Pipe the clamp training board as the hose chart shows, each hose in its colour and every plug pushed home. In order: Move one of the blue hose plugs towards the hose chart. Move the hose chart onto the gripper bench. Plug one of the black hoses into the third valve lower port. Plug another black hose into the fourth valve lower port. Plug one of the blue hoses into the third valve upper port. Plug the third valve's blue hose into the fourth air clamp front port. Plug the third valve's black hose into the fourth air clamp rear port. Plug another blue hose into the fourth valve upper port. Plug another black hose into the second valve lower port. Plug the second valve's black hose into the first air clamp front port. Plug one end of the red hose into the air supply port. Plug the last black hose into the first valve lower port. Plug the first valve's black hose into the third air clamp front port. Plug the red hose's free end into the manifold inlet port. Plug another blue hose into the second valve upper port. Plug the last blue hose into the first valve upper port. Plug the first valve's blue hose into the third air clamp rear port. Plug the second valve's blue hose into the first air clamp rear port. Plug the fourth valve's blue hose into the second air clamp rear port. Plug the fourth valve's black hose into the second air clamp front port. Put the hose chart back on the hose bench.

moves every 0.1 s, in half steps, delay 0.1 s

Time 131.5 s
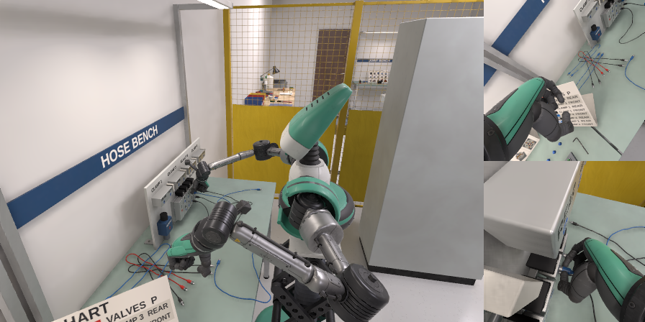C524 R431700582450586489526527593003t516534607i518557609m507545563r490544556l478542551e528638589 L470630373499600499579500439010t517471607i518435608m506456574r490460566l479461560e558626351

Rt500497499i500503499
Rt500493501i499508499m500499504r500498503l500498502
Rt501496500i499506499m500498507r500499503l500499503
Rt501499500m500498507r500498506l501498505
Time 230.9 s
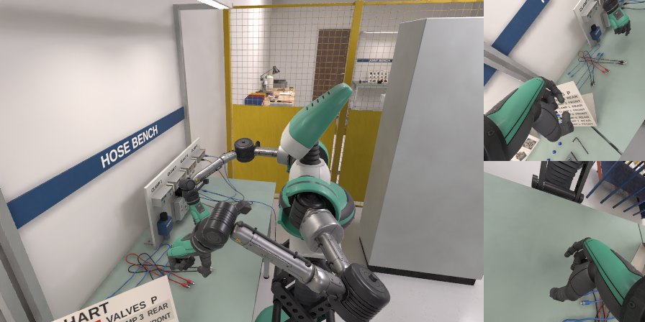C524 R453700505484596523572528437049t515503624i515590625m506544574r490540566l479539560e503625558 L470630373500600499579500439010t517471607i518435608m506456574r490460566l479461560e559626351

R504516393488554490500e491528459
R504518401486556491500e493526467
R499520406485556489500
R496522413488556490500
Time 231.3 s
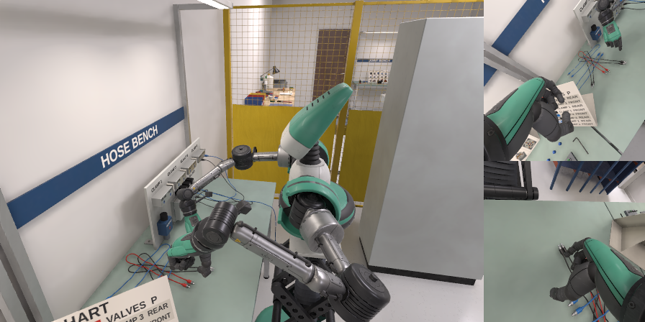C524 R454704481502599517540515410049t515503624i515590625m506544574r490540566l479539560e500632546 L470630373499600499579500439010t517471607i518435608m506456574r490460566l479461560e559626351

R497522419488554490500
R499524429486554491500
R499524439486556491500
R500526451488552490500
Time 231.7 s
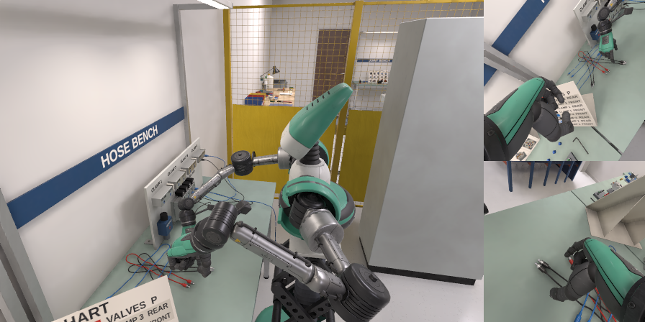C524 R455708466514599507508506401049t515503624i515590625m506544574r490540566l479539560e500636542 L469630373499600499579500439010t517471607i518435608m506456574r490460566l479461560e559626351

R500526461490546492500
R500528471493534495500
R499530478494520499500
R499524486496510501500
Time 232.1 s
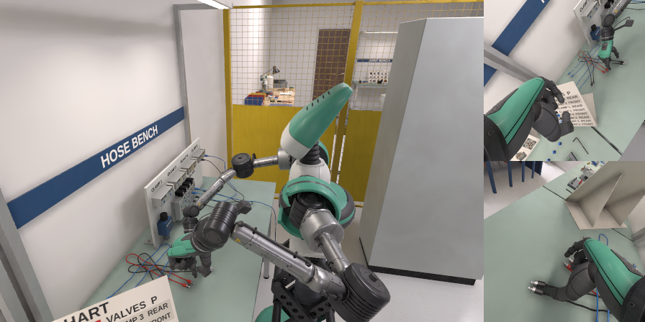C524 R455714457520598496479500402049t515503624i515590625m506544574r490540566l479539560e501640542 L470630373499600499579500439010t517471607i518435608m506456574r490460566l479461560e559626351

hold
R500502500500500500500
hold
hold
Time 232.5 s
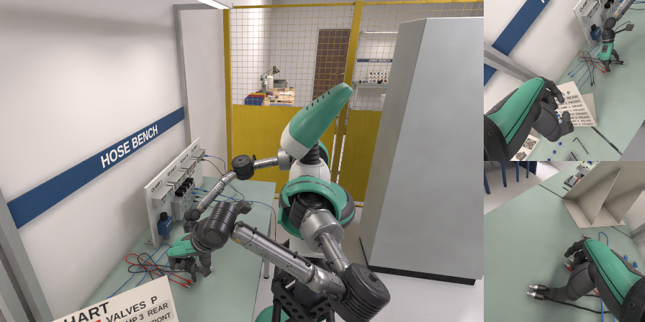C524 R455716457520598495477499403049t515503624i515590625m506544574r490540566l479539560e501641541 L470630373499600499579500439010t517471607i518435608m506456574r490460566l479461560e559626351

R502498500500498500500
R512502498500488500500
R524508497500476500500
R530518496500468500500
R528524496500470500500
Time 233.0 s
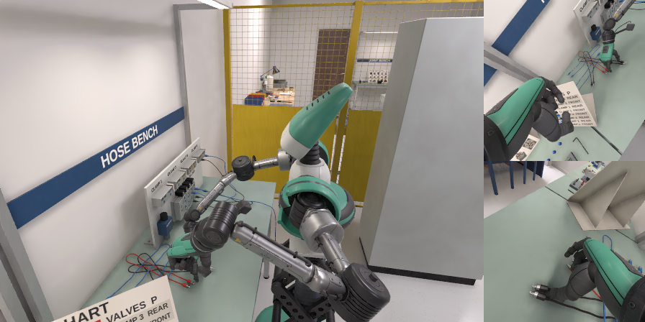C524 R458717456521598497488499401049t515503624i515590625m506544574r490540566l479539560e501643539 L470630373499600499579500439010t517471607i518435608m506456574r490460566l479461560e559626351

R518528496500480500500
R507528496
R501520494e506522489
R502514489i500497496e506522491
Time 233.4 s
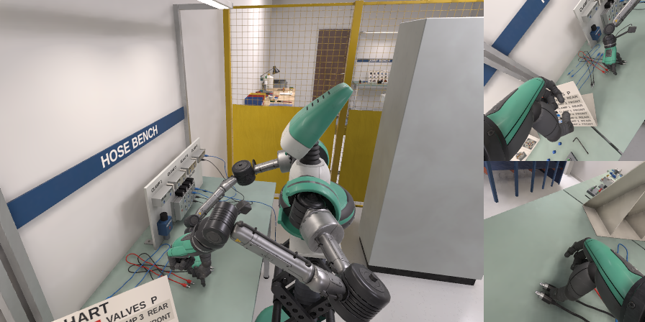C524 R461721455521598500500500400052t516500624i515590625m506544574r490540566l479539560e502646536 L470630373499600499579500439010t517471607i518435608m506456574r490460566l479461560e559626351

R503514487t499509501i501496501e506522491
R503516483t499514501i501493501m500500498r500500499l500500498e508520488
R504522483i500495502m500500497r500500498e509522486
R508528482r500500497l500500498e512526487
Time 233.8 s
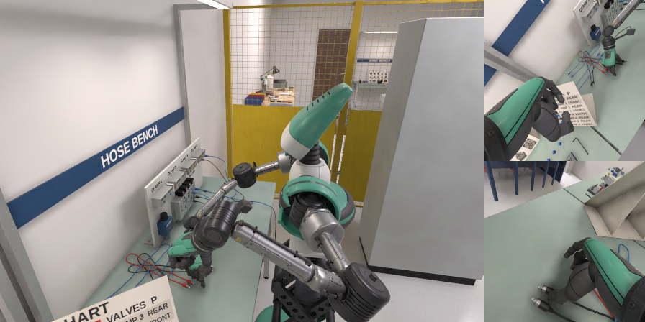C524 R461722454521598501500501400052t518496624i516584625m506544573r490540565l479539559e503649533 L470630374499600499579500439010t517471607i518435608m506456574r490460566l479461560e558626351

R509532484m500500498e512530491
R510536488t497517501i500499500l501500499e513534495
R510536490r500501499e513534501
R511536494e514534507
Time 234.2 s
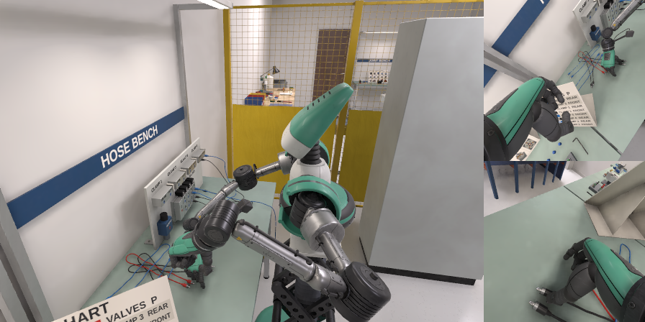C524 R461722452520598504500504400054t519494623i515582625m506544571r490540563l479539557e503650531 L470630374499600499579500439010t517471607i518435608m506456574r490460566l479461560e559626351

R507536496t497518501
hold
hold
hold
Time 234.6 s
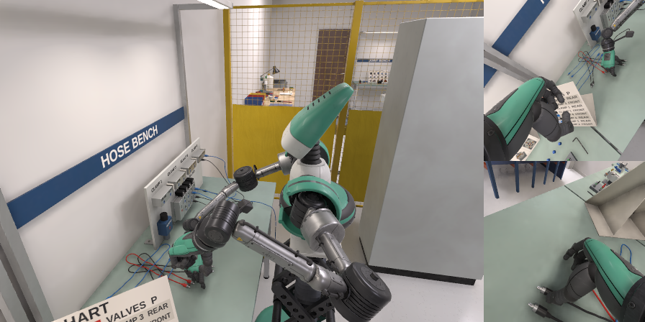C524 R461722452520598504500504400054t519494623i515582625m506544571r490541562l479539557e503651531 L470630374499600499579500439010t517471607i518435608m506456574r490460566l479461560e559626351

hold
hold
hold
Rr500500501
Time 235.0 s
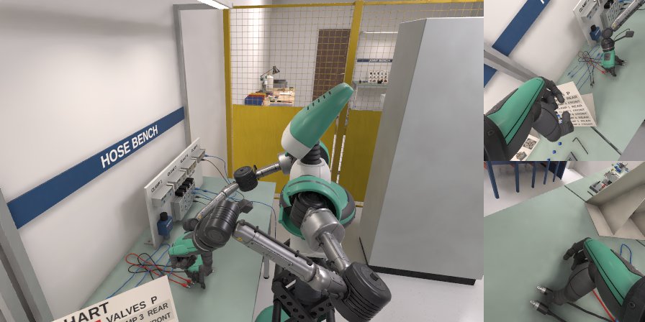C524 R461722452520598504501504400054t519494623i515582625m506544571r490541562l479539557e503651531 L470630374499600499579500439010t517471607i518435608m506456574r490460566l479461560e559626351

hold
hold
hold
hold
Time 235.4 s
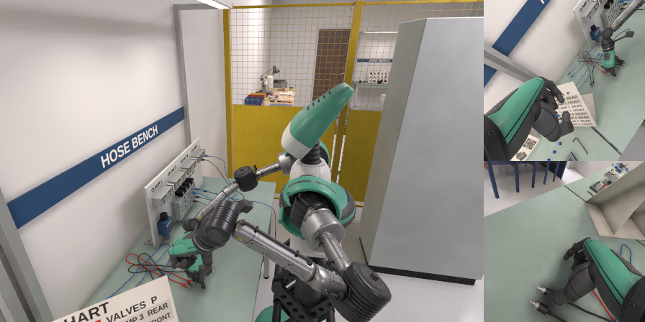C524 R461722452520598504501504400054t519494623i515582625m506544571r490541563l479539557e503651531 L470630374499600499579500439010t517471607i518435608m506456574r490460566l479461560e559626351

hold
hold
hold
hold
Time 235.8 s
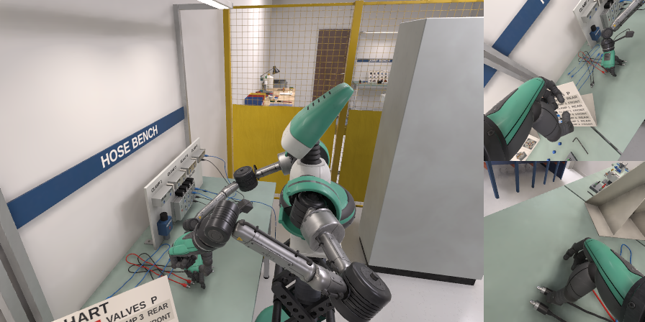C524 R461722452520598504501504400054t519494623i515582625m506544571r490541563l479539557e503651531 L470630374499600499579500439010t517471607i518435608m506456574r490460566l479461560e559626351

hold
hold
hold
hold
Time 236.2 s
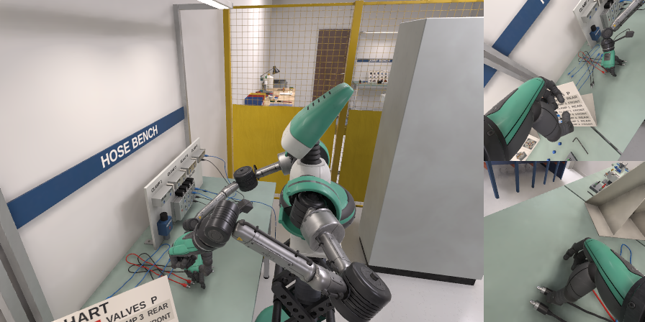C524 R461722452520598504501504400054t519494623i515582625m506544571r490541563l479539557e503651531 L470630374499600499579500439010t517471607i518435608m506456574r490460566l479461560e559626351

hold
hold
hold
hold
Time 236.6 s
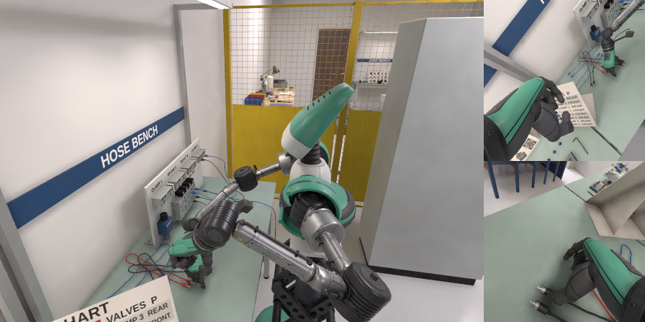C524 R461722452520598504501504400054t519494623i515582625m506544571r490541563l479539557e503651531 L470630374499600499579500439010t517471607i518435608m506456574r490460566l479461560e559626351

hold
hold
hold
hold
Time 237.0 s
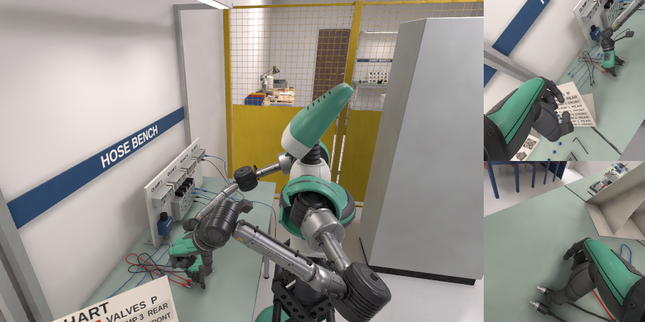C524 R461722452520598504501504400054t519494623i515582625m506544571r490541563l479539557e503651531 L470630374499600499579500439010t517471607i518435608m506456574r490460566l479461560e559626351

hold
hold
hold
hold
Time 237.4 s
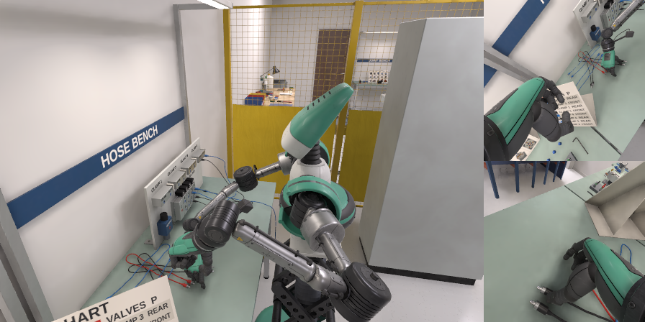C524 R461722452520598504501504400054t519494623i515582625m506544571r490541563l479539557e503651531 L470630374499600499579500439010t517471607i518435608m506456574r490460566l479461560e559626351

hold
hold
hold
hold
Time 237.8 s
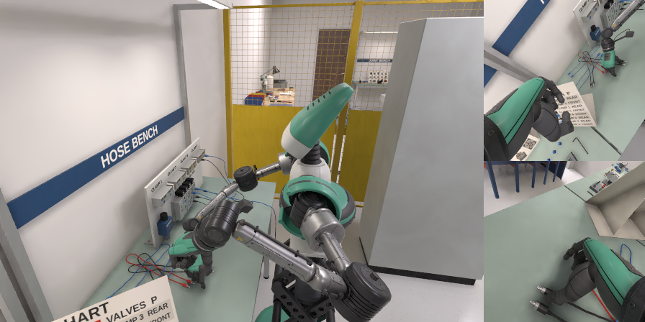C524 R461722452520598504501504400054t519494623i515582625m506544571r490541563l479539557e503651531 L470630374499600499579500439010t517471607i518435608m506456574r490460566l479461560e559626351

hold
hold
hold
hold
